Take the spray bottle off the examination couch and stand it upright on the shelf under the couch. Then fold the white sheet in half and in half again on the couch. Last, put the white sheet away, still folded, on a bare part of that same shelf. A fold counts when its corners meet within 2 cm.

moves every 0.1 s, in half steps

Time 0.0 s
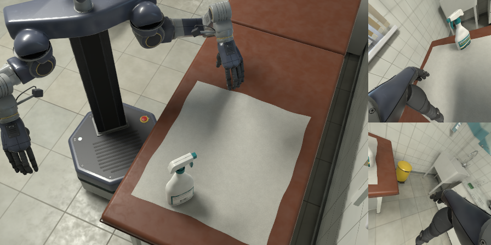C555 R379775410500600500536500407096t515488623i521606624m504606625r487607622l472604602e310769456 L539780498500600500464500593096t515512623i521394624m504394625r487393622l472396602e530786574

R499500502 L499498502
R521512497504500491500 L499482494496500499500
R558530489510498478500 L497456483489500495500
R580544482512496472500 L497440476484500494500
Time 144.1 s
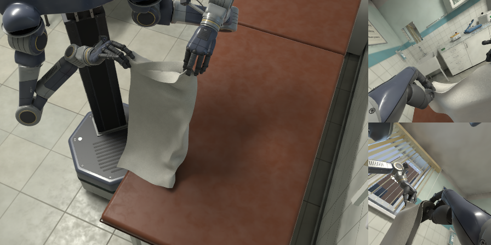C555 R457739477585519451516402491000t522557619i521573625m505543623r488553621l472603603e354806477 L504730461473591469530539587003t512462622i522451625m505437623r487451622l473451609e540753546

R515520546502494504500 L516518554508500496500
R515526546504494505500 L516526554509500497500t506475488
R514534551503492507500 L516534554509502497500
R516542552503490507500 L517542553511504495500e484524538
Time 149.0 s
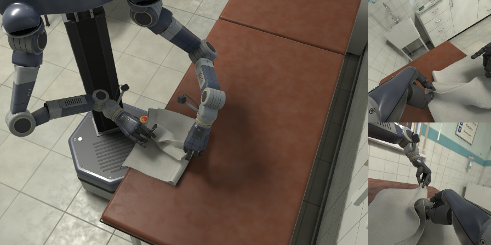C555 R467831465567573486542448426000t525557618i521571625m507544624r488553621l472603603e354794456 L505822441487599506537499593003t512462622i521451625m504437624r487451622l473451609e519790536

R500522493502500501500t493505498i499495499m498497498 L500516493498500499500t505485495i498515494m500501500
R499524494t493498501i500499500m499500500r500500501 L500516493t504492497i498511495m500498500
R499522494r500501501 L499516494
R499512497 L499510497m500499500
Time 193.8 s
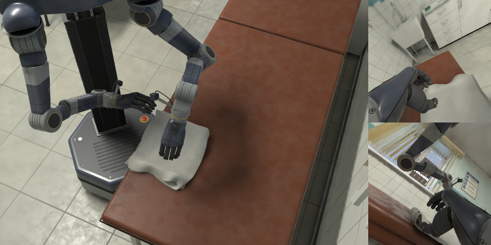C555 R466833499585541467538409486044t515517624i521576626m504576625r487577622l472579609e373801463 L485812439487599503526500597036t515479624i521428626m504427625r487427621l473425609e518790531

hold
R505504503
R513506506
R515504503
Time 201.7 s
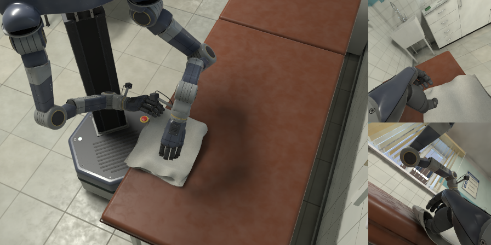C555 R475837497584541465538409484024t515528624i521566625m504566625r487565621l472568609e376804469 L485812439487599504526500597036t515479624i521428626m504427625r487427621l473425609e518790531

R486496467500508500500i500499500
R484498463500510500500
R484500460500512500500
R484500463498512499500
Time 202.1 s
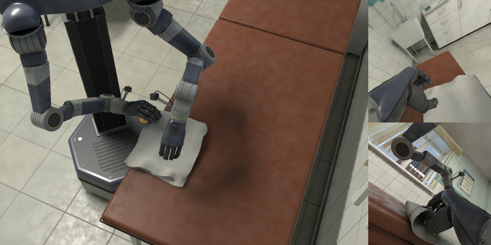C555 R472836489581541459537409481023t515528624i521566625m504566625r487566622l472568609e373803466 L485812438487599503526500597036t515479624i521428626m504427625r487427621l473425609e518790531

R484498463498512499500e495494487
R482498462500512500500e495492487
R482500462500510500500
R484500463500510500500
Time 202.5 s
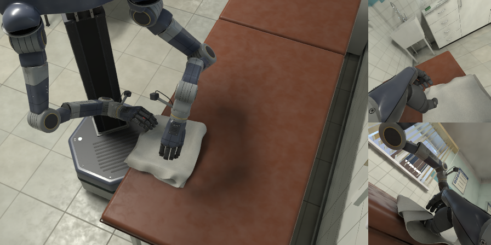C555 R469836480578541452535409479023t515528624i521565625m504566625r487566622l472568609e371801463 L485812439487599503526500597036t515479624i521428626m504427625r487427621l473425609e518790531

R484500463500512500500
R482500462500510500500t499501500
R482500462500510500500
R482498462500510500500
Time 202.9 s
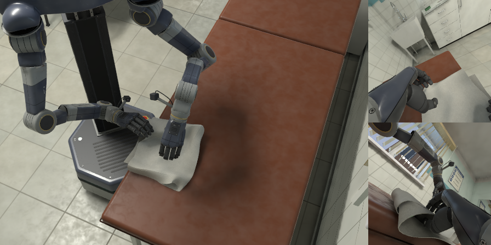C555 R465837471574541446533409476022t515529624i521565625m504566625r487566622l472568609e368800462 L485812439487599503526500597036t515479624i521428626m504427625r487427621l473425609e518790531

R481498463500510500500
R481500463500510500500
R481500463500510500500t499500501e493492488
R482498462498510499500
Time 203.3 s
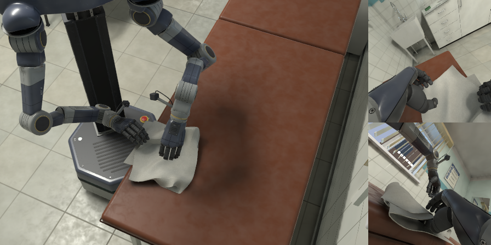C555 R461837463569541441531409473022t515529624i521565625m504566625r487566622l472568609e366798459 L485812439487599503526500597036t515479624i521428626m504427625r487427621l473425609e518790531

R483498464500510500500
R485500466500510500500t499500500
R484500467500510500500
R484500467500510500500t500499499
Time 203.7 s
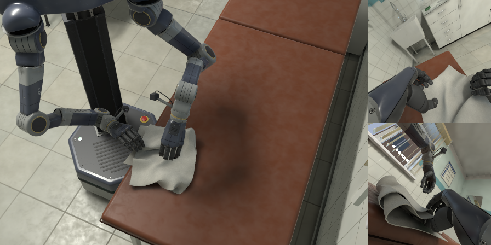C555 R458837454565541436529409471022t515529625i521565625m504566625r487566622l472568609e363797458 L485812439487599504526500597036t515479624i521428626m504427625r487427621l473425609e518790531

R484498467500510500500
R485498466500512500500
R485500466500512500500e496496495
R484500470498510499500
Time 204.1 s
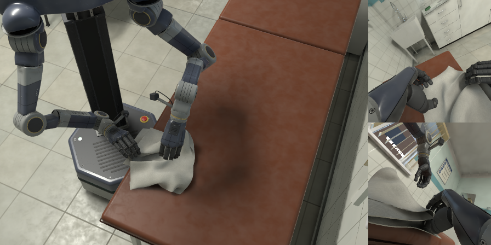C555 R454837447559541431527409469023t515528624i521565625m504566625r487566622l472568609e361796457 L485812439487599504526500597036t515479624i521428626m504427625r487427621l473425609e518790531

R491498482
hold
hold
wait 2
Rt500501500
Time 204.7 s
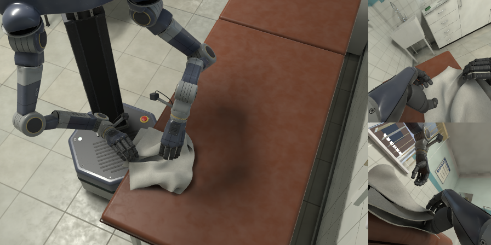C555 R453836444558540429525408469023t515528624i521565625m504566625r487566622l472568609e361796457 L485812439487599504526500597036t515479624i521428626m504427625r487427621l473425609e518790531

hold
L502498508t500506500i500494500m500494501r500494500l500494500
L510494528500504500500t500514500i500486500m500486501r500486500l500486500
Rt499500500 L519490547500506500500t500519500i500481500m500482500r500482500l500483498e504502541
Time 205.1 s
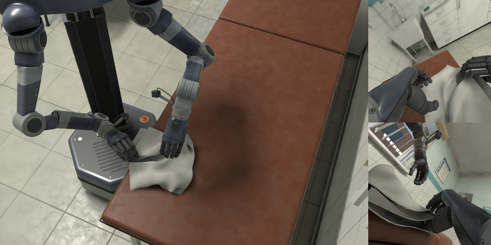C555 R453837444558540429525409469022t515529624i521565625m504566625r487566622l472568609e361796457 L486812442487599504528500596055t515488625i521418626m504418626r487417622l473414609e518791533

L522490553500508500500
L522492553500508500500
L522494553500508500500
L522500553502508501500m500499500
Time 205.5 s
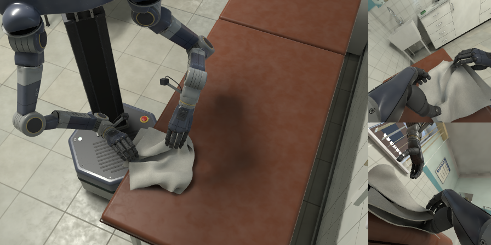C555 R453836444558540429525408469022t515529624i521565625m504566625r487566622l472568609e361796457 L492810454487599504533501594076t515499624i521408626m504408625r487408621l473407607e517792544

R497500501 L523506552502508501500
Rt499499501 L519512547501506498500
L512524532501504498500
L506534516e484508520
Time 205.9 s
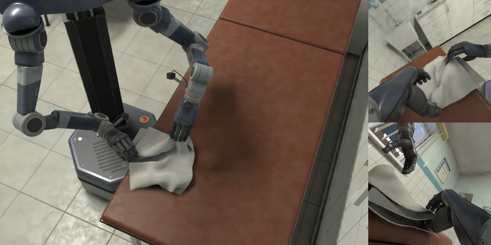C555 R453837444558540429525408469023t515528625i521565625m504566625r487566622l472568609e361796457 L496815463487599505537500593076t515499624i521408626m504408625r487408621l473407607e513795553

L501538506
L499540502
Rt500500499 L497540501
L499534502
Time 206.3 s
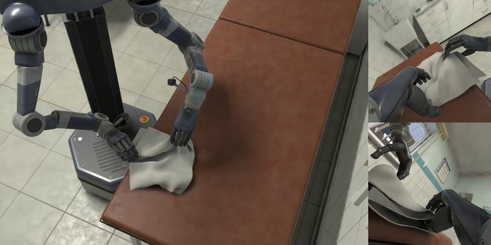C555 R453837444558540429525409469023t515528625i521565625m504566625r487566622l472568609e361796457 L496824463487599505537500593076t515499624i521408626m504408625r487408621l473407607e508797556

Rt500500499 L499516502
hold
Rt500501500
hold
Rt500504500i500495500m500495500r500494500l500495500 L497500501t500495500i500504500m500505500r500506500l500511502
R499500502t500504500 L498504499
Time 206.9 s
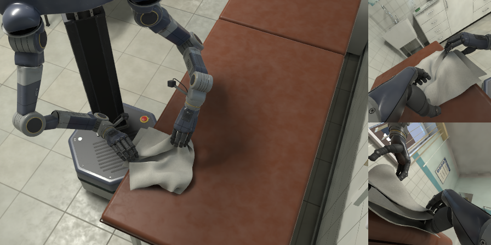C555 R453837444558540429525408469018t515530624i521563626m504563625r487563622l472565609e361796457 L496825463487599505537500593071t515496624i521410626m504410625r487411621l473413609e507798556

R499502502t500504500i500495500m500495500r500494500l500495500 L498506499m500505500r500505500l500509501
R499504502t499504500i500495500m500495500r500494500l500495500 Lt500496500i500504500m500505500r500505500l500506500
Rt499504500i500494500m500495500r500494500l500495500 Lt500496500m500505500r500505500l500505500
R498502503t499505500i500494500m500495500r500494500l500495500 Lt500496500i500504500m500505500r500505500l500505500
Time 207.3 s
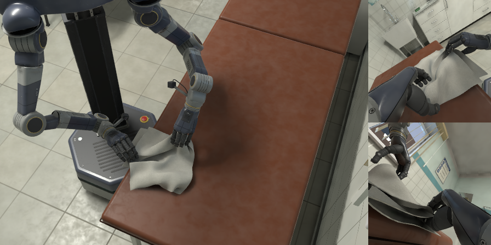C555 R453837444558540429525408469009t515534625i521558626m504557625r487555622l472559609e361797457 L496826463487599505537500593061t515492624i521414626m504417625r487417621l473422609e507798556

R498502503t500505500i500493500m500495500r500494499l500495500 Lt500496500i500504500m500505500r500505500l500505500
R496502502t500506500i500493499m500495500r500494499l500495500 Lt500496500i500504500m500505500r500505500l500505500
R497502501t500506500i500492498m500495500r500494500l500495500 Lt500495500i500504500m500505500r500505500l500505500
R499502502t500507499i500493498m500495500l500495500 Lt500495500i500505500m500505500r500505500l500505500
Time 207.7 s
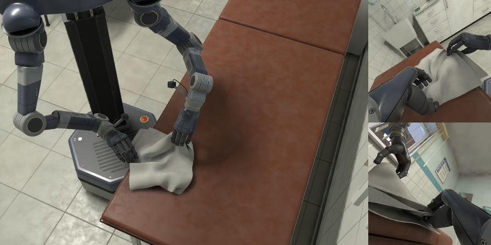C555 R453838444558540429525408469002t515536626i521553626m504552626r487548622l472553609e361797458 L496826463487599505537500593050t515486624i521419626m504423625r487424621l473428609e507798556

Ri500496499m500498499l500495500 Lt500495500i500505500m500505500r500505500l500505500
Rt502521493i499488496m501494497 Lt500495500i500505500m500505500r500505500l500505500
Rt503533486i498481492m501491495 Lt500495500i500506500m500505500r500505500l500505500
Rt504539481i497478490m501488494 Lt500495500i500506500m500505500r500505500l500505500
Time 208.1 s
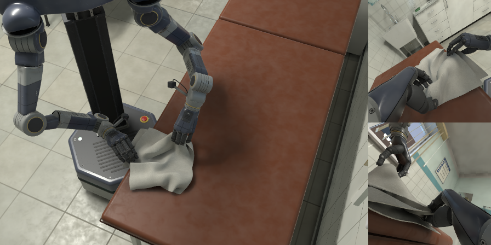C555 R453838445558540429525408469000t515537626i520552626m504552627r487547622l472549609e361797458 L496826463487599505537500593038t515481625i521426626m504429625r487430621l472435609e507798556

Lt500495500i500506500m500505500r500505500l500505500
Ri498478490 Lt500495500i500506500m500505500r500505500l500505500
Lt500495500i500506500m500505500r500505500l500505500
Lt500494500i500507500m500505500r500505500l500505500
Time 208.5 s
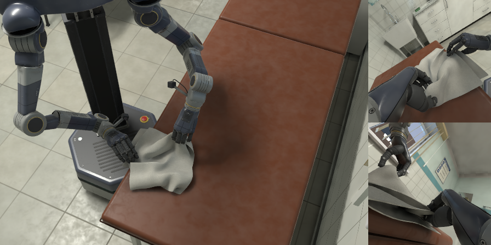C555 R453838445558540429525408469000t515537626i523552626m503553627r487547622l472549609e361797458 L496826463487599505537500593026t515475625i521433626m504436625r487436621l472441609e507798556

Rt504539480m502487493 Lt500494500i500507500m500505500r500505500l500505500
Lt500494500i500507500m500505500r500505500l500505500
Lt500494500i500508499m500505500r500505500l500505500
Lt500493500i500508499m500505500r500505500l500505500
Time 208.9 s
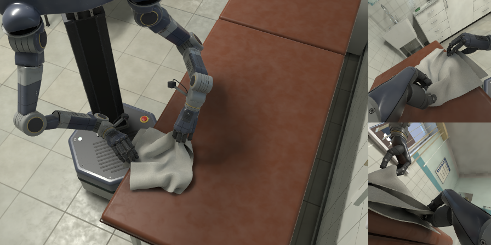C555 R453838445558540429525408469000t516537626i523552626m506553627r487547622l472549609e361797458 L496826463487599505537500593012t515469625i521442626m504442625r487443622l472447609e507798556

Lt500493500i500507500m500505500r500505500l500505500
Lt500493500i500506500m500505500r500505500
Lt500493499i500507499m500506500r500505500
Lt500492499i500508498m500506500r500505500
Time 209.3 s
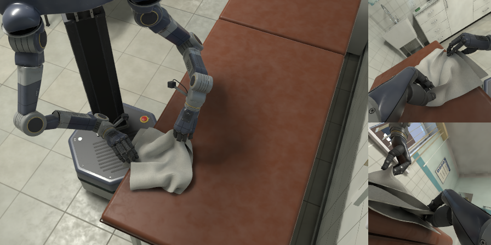C555 R453838445558540429525408469000t516537626i523552626m506553627r487547622l472549609e361797458 L496826462487599505537500593003t515465626i522446627m504447626r487449622l472451609e507798556

Lt500493499m500507499r500505500
Lt501485496i498509497m501504498
Lt503471489i497516494m501508495
Lt505460481i497522490m501511493
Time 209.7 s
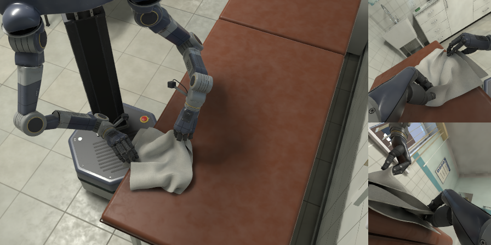C555 R453838445558540429525408469000t516537626i523552626m506553627r487547622l472549609e361797458 L496826463487599505537500593002t514464626i520447626m504447627r487453622l472451609e507798556

Lt505460480i498523489m501513493
L499500502
hold
hold
R503486514500496500500 L507496504
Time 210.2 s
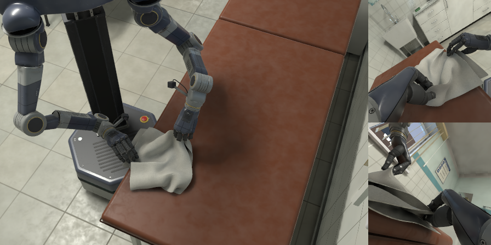C555 R453838445558540429525408469000t516537626i523552626m506553627r487547622l472549609e361797458 L496826463487599505537500593001t515463626i522447626m504447627r487453622l472451609e507798556

R507472529500492500500 L518496510
R510466536500488500500 L524496511
R510464536500488500500 L524494511
R511466537500488500500 L522494510
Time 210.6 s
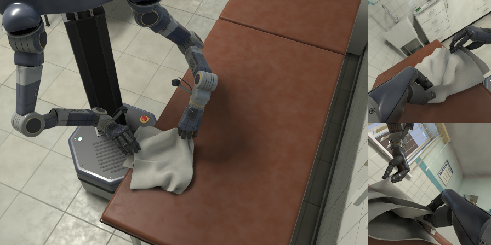C555 R455831452563541434528409470000t516537626i523552626m506553627r487547622l472549609e361795455 L501825464487599505537500593001t515463626i522447626m504447627r487453622l472451609e508797557

R512470539500488500500e510488485 L524496511
R515474542500486500500 L521500512
R516478544498486499500 L521502512
R515484546498486499500 L519504511
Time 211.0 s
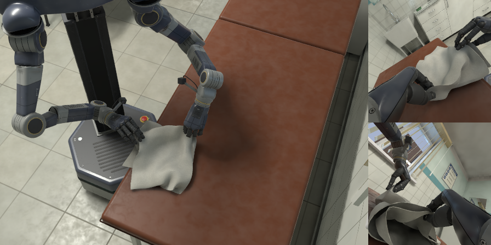C555 R459826461569541440531409474000t516537626i523552626m506553627r487547622l472549609e363794453 L506825467487599505537500593001t515463626i522447626m504447627r487453622l472451609e508796559

R516490547500488500500 L519504511
R518492548500488500500 L519504511
R516494547500486500500 L518506510
R516498547501486498500 L517508511
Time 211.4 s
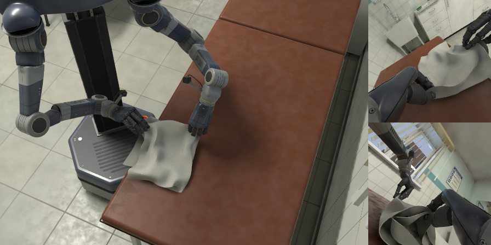C555 R463824471574541447534409477000t516537626i523552626m506553627r487547622l472549609e366795455 L510826469487599505537500593001t515463626i522448626m504446628r487453622l472451609e508796560

R516504547501486498500 L517510511
R514512548500488500500e521510512 L517512511e504494508
R514518543500488500500 L515516510
R514522543500488500500 L515518510
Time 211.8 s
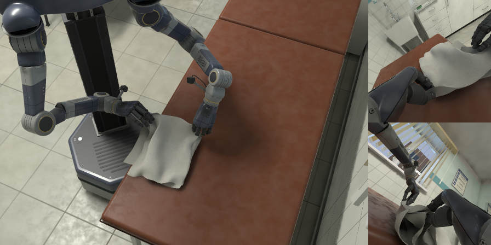C555 R468827481579541454535409480000t516537626i523552626m506553627r487547622l472549609e370798458 L514829471487599505537500593002t515463626i522448626m504446628r487453622l472451609e508796562

R512524539500490500500 L515518510
R509522533500492500500 L512514508
R507518526500494500500 L509512508
R504516522500494500500 L507512507
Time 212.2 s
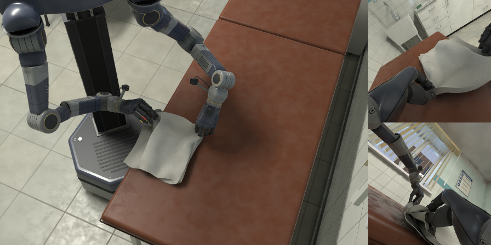C555 R470832489582540459536409482000t517537626i523553626m506552626r487547622l472549609e372801463 L517833473486599505537500593002t514464626i522448626m504445628r487453622l472451609e507796563

R504516522500494500500 L508512506
R504516522 L508512506
R504516519500496500500 L509514508
R501510513 L507512507
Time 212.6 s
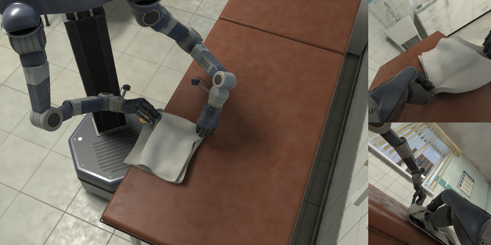C555 R472835492583540461536408483000t517538626i523553626m506552626r487547622l472549609e373803466 L518835473486599504537501593002t514463626i522448626m504444628r487453622l472451609e506796563

L506508506502500497500
hold
hold
hold
hold
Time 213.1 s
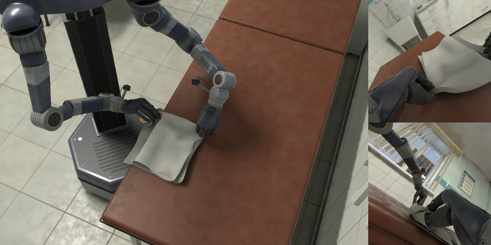C555 R472836493583540461536408483000t517538626i523553626m506552626r487547622l472549609e374803467 L518835473486599504537502593002t514463626i522447626m504444628r487453622l472451609e506797563

R498496503t503538481m499488494r500501500l500501500 L504504505t505461481i496522490m501515492l500499500
R498494503t501524489i497489495m499498497r499509501l498507501 L503500507t503475489i498511495m500506495r499491502l498492502
R498494503t499496498i499510500m499511500r499523502l497521502 L503500509t501503498i499488500m499490498r498477502l497479502
R499492502t499477499i499524499m501527499r498529501l499528501 L502500508t500524499i499476500m498476497r498467501l501468500
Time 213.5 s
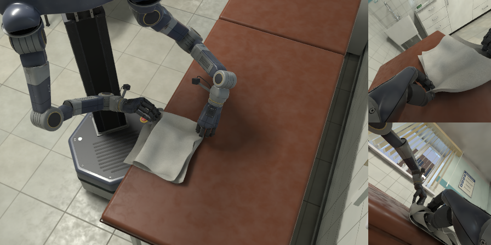C555 R472835494583540462537408483005t516539624i521558626m504559626r486562624l469563611e373803466 L518835474486599505537501593008t514463624i522442626m504438627r485437624l469437611e506797563

R497492501t499471500i500523499m500526500r500523499l502526499 L501496506t501529500i499473499m500477498r500475499
R498494499i500518498m500516499r502512498l503515498 L499494504t500523500i499480499m500484499r502487498l502486498
R498494499t500491500i500508499m500506500r502506499l502507498 L499494504t500508500i499492499r502495498l501494499
R497492501t500498500 L499494504t500501500
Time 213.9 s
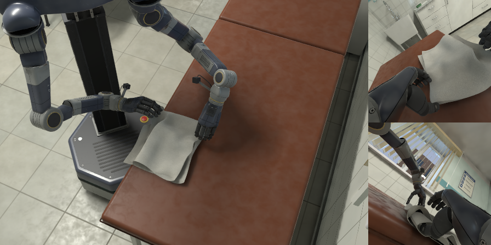C555 R472834493583540462537408483054t515512624i521581625m504581625r487581622l472583609e373802466 L519834475487599505537500593057t515490625i521418626m504418625r487418622l472416610e506796564

R497494501 L499494504t500499500
R497494501 L498496506
R497494501 L498496506
R499494502 L499496504
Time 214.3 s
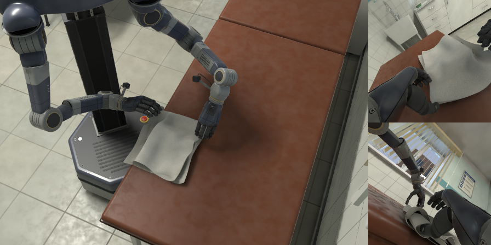C555 R472832493583540462537408483054t515512624i521581625m504581625r487581622l472584609e373802465 L519833476487599505537500593056t515489625i521418625m504418625r487417621l472415610e506796565

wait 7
R497500501
hold
hold
R484498506t500497500i500503500m500503500r500504500l500502500e503496492 L497484501t500504500i500496500m500496500r500496500l500496500
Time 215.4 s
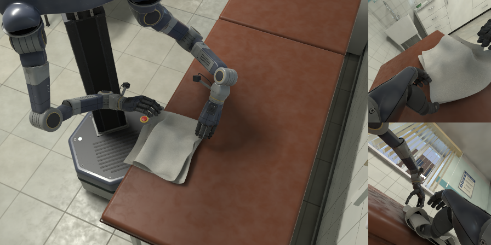C555 R472832494583540462537408483055t515512624i521582625m504581625r487582622l472584609e373802465 L519833476487599505537500593056t515489625i521418625m504417625r487417621l472415610e506796565

R471500511 L494470501t500507500i500493500m500493500r500493500l500494499
R468500512500500500500t500498500 L493464500
R468498512l500501500 L491466499
R469498510 L488470492
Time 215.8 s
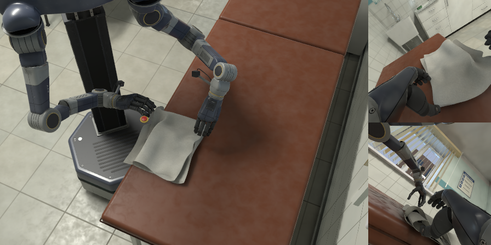C555 R465832496583540462537409483060t515509624i521584625m504584625r487585622l472586609e372801464 L518826476487599505537500593069t515495625i521411626m504411625r487410621l473411609e508795565

R472500510 L486472488l500498499
R472500510 L485472487
R473500511e519492489 L483474489
R484498506e527490489 L488484492
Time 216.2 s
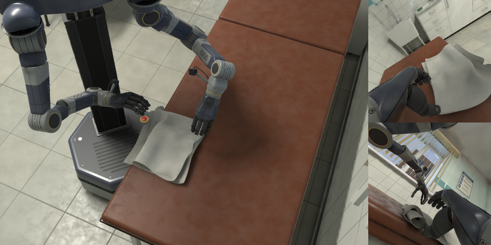C555 R459832498583540462537409483060t515509624i521584625m504584625r487585622l472587609e373800462 L515820473487599505537500593070t515496625i521411626m504411625r487410621l473412609e511793563

R493498503
hold
hold
R498474503e514488486
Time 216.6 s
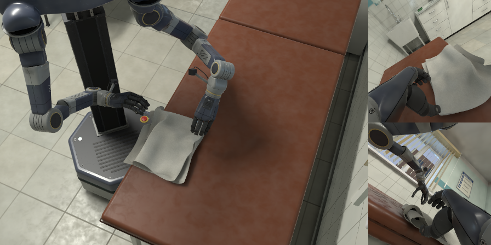C555 R459832498583541462537409483060t515509624i521584625m504584625r487585622l472587609e375800461 L515820473487599505537500593070t515496625i521411626m504411625r487410621l473412609e511793562

R496448502e525478474
R497440501e517478471
R497444501e507482478
R496464502
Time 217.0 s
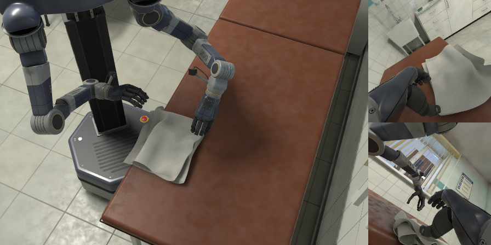C555 R459819499583541462537409483060t515509624i521584625m504584625r487585622l472587609e378795456 L515820473487599505537500593070t515496625i521411626m504411625r487410621l473412609e511793562

hold
hold
hold
hold
R501496503501500498500
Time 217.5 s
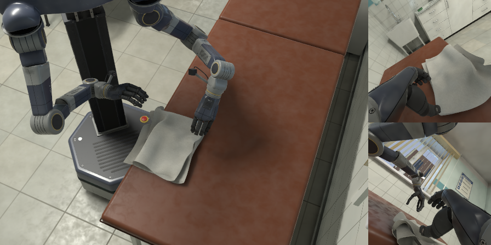C555 R459819499583541462537409483060t515509624i521584625m504584625r487585622l472587609e378795455 L515820473487599505537500593070t515496625i521411626m504411625r487410621l473412609e511793562

R506490509504500498500
R510484514506498494500
R514478519508498491500
R519470522511498488500
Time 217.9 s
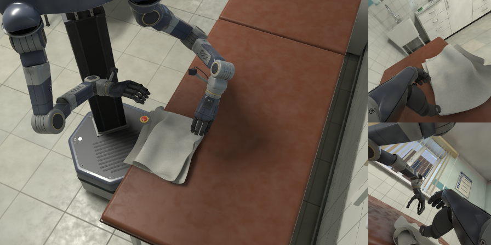C555 R461816501585539464533408479060t515509624i521584625m504584625r487585622l472587609e379796457 L515820473487599505537500593070t515496625i521411626m504411625r487410621l473412609e511793562

R522464525512498486500
R524460526513498485500
R526454525514498483500
R526450525517498482500
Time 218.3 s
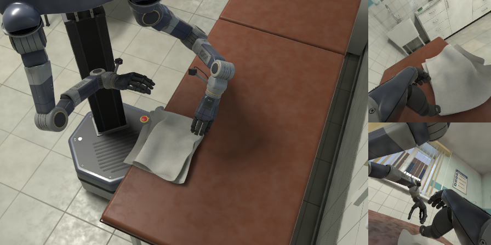C555 R468805507590532469522408469060t515509624i521584625m504584625r487585622l472587609e379801465 L515820473487599505537500593070t515496625i521411626m504411625r487410621l473412609e511793562

R525446524518498481500
R523442520518500481500e494524542
R522442515518502481500e489526545
R519444508518502481500e489522548
